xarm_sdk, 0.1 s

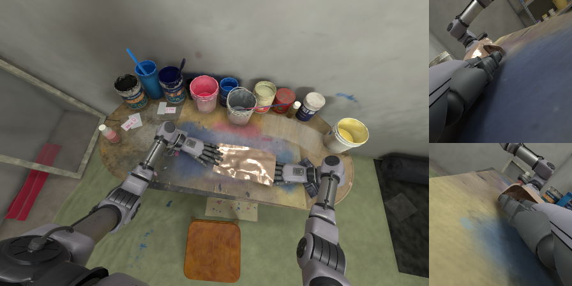R 501 -156 459, -8 35 -93, -24 90 36, 30, tips 55 104 74, 30 143 97, 5 154 101, -20 145 98, -44 122 86. L 449 194 455, 4 -40 -92, -7 91 -40, 29, tips 56 -104 74, 30 -143 98, 5 -153 102, -20 -144 97, -44 -122 86. Base. Camera 216 25 1248, 39 18 -91, 42 -91 0
right.set_servo_cartesian([501.4, -155.9, 459.0, 159.2, 0.4, -165.4])
right.set_gripper_position(262)
right.move_thumb(55.4, 104.2, 74.1)
right.move_index(30.3, 143.2, 96.7)
right.move_middle(5.0, 154.3, 101.0)
right.move_ring(-20.1, 144.9, 97.8)
right.move_little(-44.2, 121.9, 85.5)
left.set_servo_cartesian([449.4, 194.5, 455.5, -156.2, 0.3, -175.5])
left.set_gripper_position(258)
left.move_thumb(56.0, -104.0, 74.1)
left.move_index(30.2, -142.7, 97.6)
left.move_middle(5.0, -153.4, 101.9)
left.move_ring(-20.1, -144.5, 97.3)
left.move_little(-44.2, -121.6, 85.6)
base.move(0.0, 0.0, 0.0)

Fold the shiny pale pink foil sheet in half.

right.set_servo_cartesian([499.1, -156.4, 453.1, 161.1, 0.0, -165.5])
right.set_gripper_position(129)
right.move_thumb(55.7, 104.1, 74.2)
right.move_index(29.4, 135.3, 104.6)
right.move_middle(5.0, 147.2, 108.2)
right.move_ring(-20.1, 143.9, 97.8)
right.move_little(-44.4, 121.8, 85.6)
left.set_servo_cartesian([447.8, 195.9, 455.8, -158.1, 0.0, -175.4])
left.set_gripper_position(120)
left.move_index(29.2, -141.7, 99.7)
left.move_middle(5.0, -141.2, 113.1)
left.move_little(-44.5, -121.1, 86.2)
base.move(0.2, 0.0, 0.0)
